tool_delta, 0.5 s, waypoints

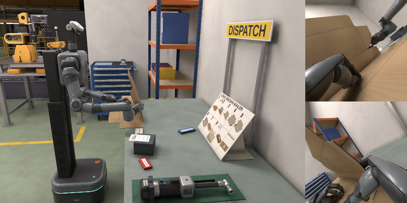R -144 569 1600, -38 23 90, 89 -19 42, 96, tips 17 -13 122, 29 104 124, 6 107 125, -18 105 121. L -206 660 1794, 65 67 -36, -58 75 32, 0, tips 15 -50 120, 24 -53 126, 6 -54 126, -13 -50 120. Base. Camera 1522, 0 31 95, 100 -1 0

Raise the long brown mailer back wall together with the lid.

R461485487558475466500t500500500i499498501m500500500r500500499 L500511510497501500500t504491496i499513494m500508496r500500500 B500500500
